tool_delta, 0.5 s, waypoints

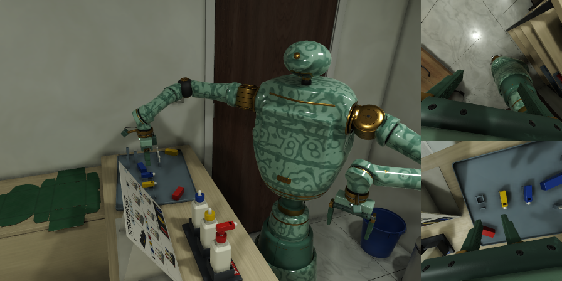R -268 668 1211, 1 100 -1, -26 1 97, 38. L 468 702 827, 0 100 0, -82 0 58, 110. Base. Camera 1694, 1 42 91, 100 -1 0

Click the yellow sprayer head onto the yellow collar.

R516544596499501502500 L500500500 B500500500
